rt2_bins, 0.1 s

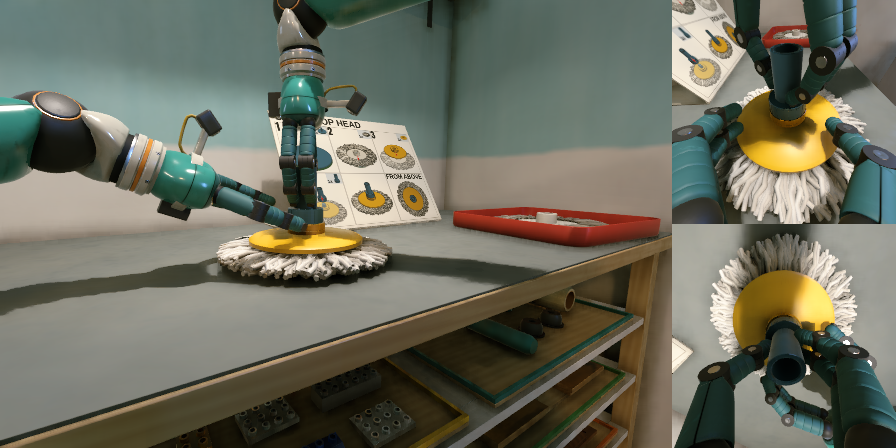R 561 -264 93, -1 0 -100, -78 63 1, 21, tips 0 -19 145, 12 19 146, -12 18 146. L 565 -223 67, 0 -93 -38, -99 4 -10, 92, tips 0 56 145, 12 -54 147, -12 -54 147. Base. Camera 166 -52 115, 82 -55 -14, -56 -83 0

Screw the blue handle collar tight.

0 128 128 127 128 128 128 242 128 128 128 128 128 128 128 128 128 128 128 128 128 128 128 69 128 128 128 128 128 128 128 128 128 128 128 128
